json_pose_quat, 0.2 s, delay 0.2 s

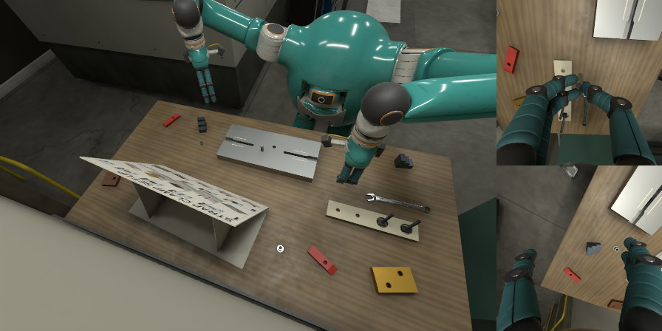R 340 -367 160, 0 0 -100, 76 65 0, 126, tips 0 -75 146, 12 74 147, -12 74 147. L 483 162 143, 0 0 -100, -99 -15 0, 0, tips 0 9 145, 12 -10 147, -12 -5 145. Base. Camera 835 120 660, -43 -33 -84, -48 88 -9
{"right": {"position": [0.340, -0.367, 0.160], "rotation": [0.001, -0.421, -0.907, 0.001], "gripper": 0.126, "thumb": [0.000, -0.075, 0.146], "index": [0.012, 0.074, 0.147], "middle": [-0.012, 0.074, 0.147]}, "left": {"position": [0.483, 0.162, 0.143], "rotation": [0.000, 0.759, -0.651, 0.002], "gripper": 0.000, "thumb": [0.000, 0.009, 0.145], "index": [0.012, -0.010, 0.147], "middle": [-0.012, -0.005, 0.145]}, "base": [0.000, 0.000, 0.000]}

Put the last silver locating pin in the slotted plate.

{"left": {"position": [0.444, 0.054, 0.142], "rotation": [0.002, 0.759, -0.651, 0.003], "thumb": [0.000, 0.005, 0.144], "index": [0.012, -0.004, 0.144], "middle": [-0.012, -0.005, 0.146]}}
